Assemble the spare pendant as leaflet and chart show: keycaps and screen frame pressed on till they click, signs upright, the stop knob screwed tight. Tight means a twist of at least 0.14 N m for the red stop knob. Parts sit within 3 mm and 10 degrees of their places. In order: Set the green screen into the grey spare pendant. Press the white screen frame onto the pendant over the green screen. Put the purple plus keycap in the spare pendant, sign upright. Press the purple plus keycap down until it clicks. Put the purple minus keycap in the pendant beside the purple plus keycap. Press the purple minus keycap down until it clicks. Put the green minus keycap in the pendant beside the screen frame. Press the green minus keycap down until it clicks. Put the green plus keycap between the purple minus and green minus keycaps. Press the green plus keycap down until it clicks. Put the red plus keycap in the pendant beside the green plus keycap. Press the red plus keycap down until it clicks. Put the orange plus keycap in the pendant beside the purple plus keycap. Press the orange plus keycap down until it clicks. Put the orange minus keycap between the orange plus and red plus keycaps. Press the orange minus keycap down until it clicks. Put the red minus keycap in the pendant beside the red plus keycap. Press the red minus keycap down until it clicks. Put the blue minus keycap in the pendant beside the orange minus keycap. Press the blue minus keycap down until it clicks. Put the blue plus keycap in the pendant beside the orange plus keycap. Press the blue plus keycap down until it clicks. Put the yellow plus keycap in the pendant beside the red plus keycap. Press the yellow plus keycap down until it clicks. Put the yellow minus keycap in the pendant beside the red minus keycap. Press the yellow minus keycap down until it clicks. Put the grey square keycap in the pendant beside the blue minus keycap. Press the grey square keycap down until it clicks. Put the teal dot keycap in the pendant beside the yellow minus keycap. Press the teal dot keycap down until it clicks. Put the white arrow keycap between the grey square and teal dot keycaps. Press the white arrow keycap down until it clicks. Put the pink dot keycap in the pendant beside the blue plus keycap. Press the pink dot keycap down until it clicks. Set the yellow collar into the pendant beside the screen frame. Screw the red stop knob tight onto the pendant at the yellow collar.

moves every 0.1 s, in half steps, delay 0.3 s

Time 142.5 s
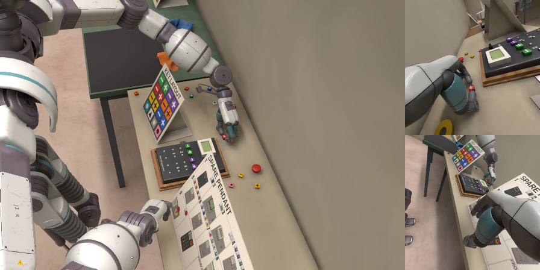C547 R466799428502600507536493593070t521513653i530603655m506604655e422681314 L529822547494597475452519586012t524465633i526419635m509446593e432719617

L500498500t500496500i500505500
hold
Li500505500
Lt500498500i500505500
hold
Lt500498500i500505500
Lt500501500i500501500
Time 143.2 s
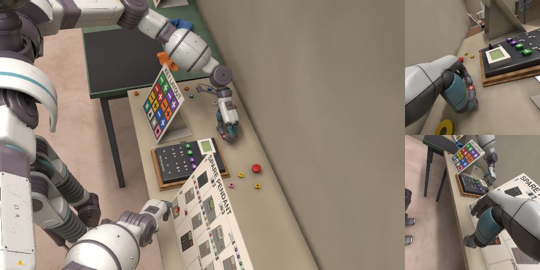C547 R466799428502600507536493593070t521513653i530603655m506604655e422681314 L529822547494597475452519586006t524461633i526424635m509446593e432719617

L500500500t501497499i501504498m500500498
Lt501493497i501507496m500501496
Lt501491496i501508495
Lt501490496i502509496m500500496
